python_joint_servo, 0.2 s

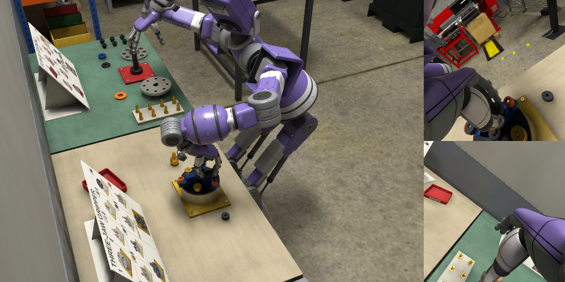R joints 132 47 -50 125 -94 116 -110, 422 -156 331, 0 0 -100, 100 0 0, 96, tips 15 -12 123, 21 106 124, 4 106 125, -13 107 122. L joints 145 58 -122 84 115 -116 -161, 428 390 123, 0 0 -100, 100 -7 0, 22, tips 15 -28 124, 24 -65 125, 6 -65 126, -10 -41 66. Torso joints 357. Base. Camera 888 1447 1211, -32 -70 -64, -90 43 -2
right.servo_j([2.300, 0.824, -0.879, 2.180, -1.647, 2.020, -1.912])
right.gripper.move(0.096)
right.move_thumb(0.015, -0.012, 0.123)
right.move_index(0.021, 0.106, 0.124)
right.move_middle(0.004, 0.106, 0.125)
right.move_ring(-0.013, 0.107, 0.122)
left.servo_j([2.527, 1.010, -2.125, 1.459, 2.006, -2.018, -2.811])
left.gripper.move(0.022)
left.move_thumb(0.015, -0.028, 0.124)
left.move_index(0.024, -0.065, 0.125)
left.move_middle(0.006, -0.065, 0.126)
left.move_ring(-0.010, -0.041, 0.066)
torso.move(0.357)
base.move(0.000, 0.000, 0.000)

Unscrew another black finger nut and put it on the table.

left.servo_j([2.520, 1.023, -2.123, 1.408, 2.080, -1.999, -2.687])
left.gripper.move(0.007)
left.move_thumb(0.016, -0.033, 0.122)
left.move_index(0.024, -0.062, 0.125)
left.move_middle(0.006, -0.062, 0.124)
